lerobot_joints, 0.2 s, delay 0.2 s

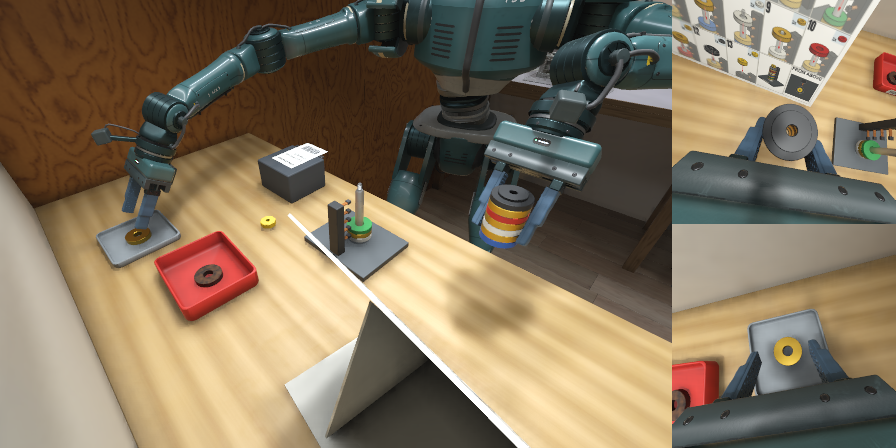R joints 77 47 -86 47 -108 48 -153, 676 -510 59, 54 -21 -82, -35 -94 0, 66. L joints 89 40 -87 99 67 -66 42, 586 129 168, 54 -20 -82, -35 -94 0, 48. Torso joints 353. Base. Camera 981 94 443, -70 -36 -62, -44 90 -3
{"right_j1.pos": 77.4, "right_j2.pos": 47.5, "right_j3.pos": -86.1, "right_j4.pos": 46.8, "right_j5.pos": -108.0, "right_j6.pos": 47.8, "right_j7.pos": -153.1, "right_grip.pos": 60, "left_j1.pos": 89.0, "left_j2.pos": 40.3, "left_j3.pos": -86.7, "left_j4.pos": 98.6, "left_j5.pos": 66.9, "left_j6.pos": -65.7, "left_j7.pos": 42.2, "left_grip.pos": 43, "t1.pos": 353.1, "forward.pos": 0.0, "left.pos": 0.0, "turn_left.pos": 0.0}

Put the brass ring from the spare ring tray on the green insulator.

{"right_j1.pos": 74.0, "right_j2.pos": 42.2, "right_j3.pos": -84.8, "right_j4.pos": 36.2, "right_j5.pos": -104.6, "right_j6.pos": 43.5, "right_j7.pos": -159.4, "right_grip.pos": 60, "left_j1.pos": 89.1, "left_j2.pos": 40.4, "left_j3.pos": -86.7, "left_j4.pos": 98.8, "left_j5.pos": 66.9, "left_j6.pos": -65.8, "left_j7.pos": 42.3, "left_grip.pos": 34, "t1.pos": 353.3, "forward.pos": -0.1, "left.pos": -0.1, "turn_left.pos": 0.0}
